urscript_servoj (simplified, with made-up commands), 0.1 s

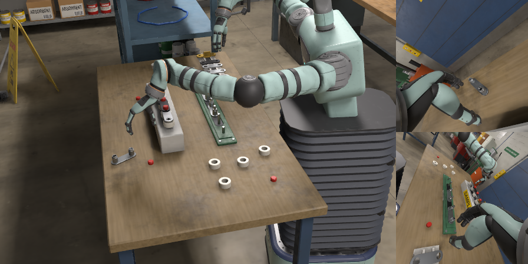R joints 75 98 -49 125 -81 67 145, 424 -231 178, 0 0 -100, 47 88 0, 31, tips 13 18 104, 20 61 105, 5 61 105. L joints 93 53 -71 68 87 -92 97, 699 271 112, -1 0 -100, -86 -51 1, 71, tips 13 2 105, 18 -80 105, 3 -83 105. Torso joints 191. Base. Camera 472 1627 936, 3 -85 -53, -100 -1 -4
right: servoj([1.3163, 1.7099, -0.8556, 2.1737, -1.4129, 1.1737, 2.5328])
right: rq_move(157)
right: set_thumb([0.013, 0.018, 0.104])
right: set_index([0.020, 0.061, 0.105])
right: set_middle([0.005, 0.061, 0.105])
left: servoj([1.6285, 0.9259, -1.2472, 1.1937, 1.5135, -1.6106, 1.6932])
left: rq_move(31)
left: set_thumb([0.013, 0.002, 0.105])
left: set_index([0.018, -0.080, 0.105])
left: set_middle([0.003, -0.083, 0.105])
set_torso([0.191])
set_base([0.000, 0.000, 0.0000])

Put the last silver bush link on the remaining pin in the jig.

right: servoj([1.3153, 1.7111, -0.8553, 2.1738, -1.4103, 1.1725, 2.5315])
right: set_index([0.021, 0.061, 0.105])
right: set_middle([0.005, 0.062, 0.105])
left: servoj([1.6077, 0.8009, -1.2609, 0.9852, 1.4361, -1.5374, 1.6748])
left: rq_move(34)
left: set_middle([0.003, -0.082, 0.105])
set_base([0.000, 0.000, -0.0002])
